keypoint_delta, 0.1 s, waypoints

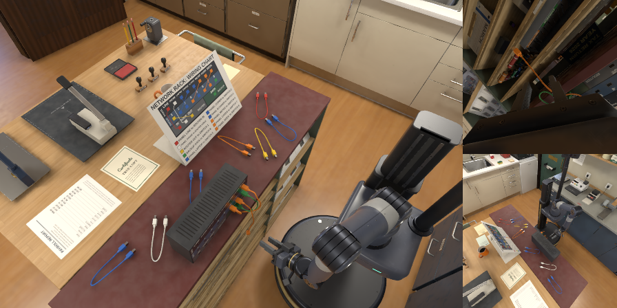R 144 1200 429, -66 37 65, -74 -46 -50, 39. Base. Camera 2005, 0 82 58, 100 0 0

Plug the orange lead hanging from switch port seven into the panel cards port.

R502513501506508500498512492 B500500500
